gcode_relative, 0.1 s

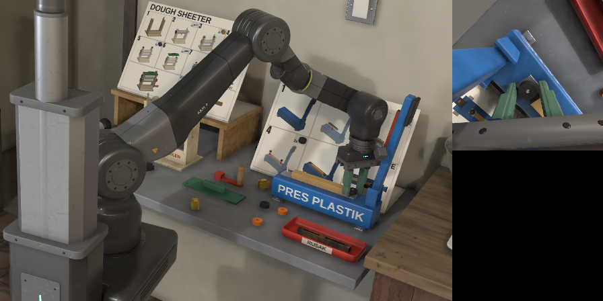R 526 -475 83, 0 0 -100, -68 73 0, 32. Base. Camera -1113 -568 866, 88 24 -40, 30 -95 10

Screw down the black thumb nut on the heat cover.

G91 G1 X-0.2 Y0.0 Z-0.4 A0.0 B0.0 C9.9 S39.3
